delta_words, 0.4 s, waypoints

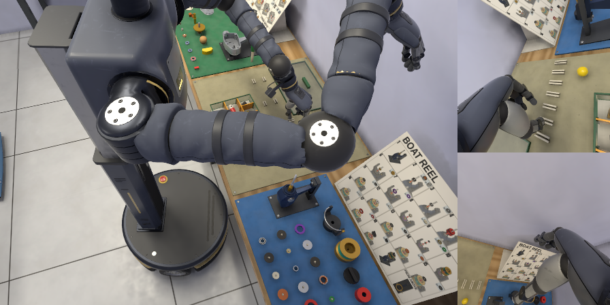R 362 481 556, 0 100 0, 100 0 0, 96, tips 15 -12 123, 21 106 124, 4 106 125, -13 107 122, -28 104 102. L 271 912 718, 1 100 -1, -86 1 50, 14, tips 15 -27 124, 15 -68 125, 6 -44 74, -10 -40 66, -22 -39 60. Base. Camera 1764, 2 85 53, 100 -3 0

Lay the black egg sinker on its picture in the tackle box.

R right 0t500500500 L right 41 down 2 away 31 ccw 35t500500500i500500500m500500500r500500500l500500500 B500500500
